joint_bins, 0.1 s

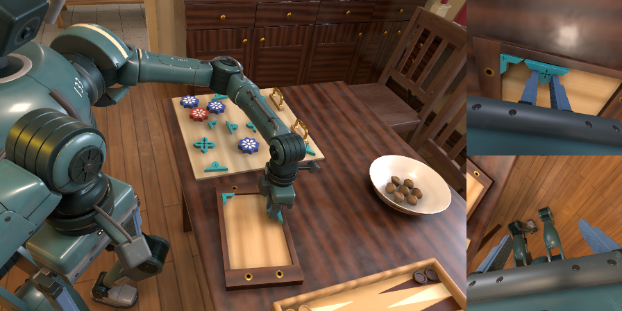R joints 114 55 -78 125 -60 107 -94, 310 -201 290, 0 0 -100, -18 -98 0, 110. L joints 77 34 -83 86 79 -89 73, 513 162 41, 0 0 -100, 37 -93 0, 20. Torso joints 305. Base. Camera 495 -372 701, -13 72 -68, 97 25 8

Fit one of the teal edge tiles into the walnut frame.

128 128 128 128 128 128 128 255 127 128 128 127 127 129 128 31 128 128 128 128
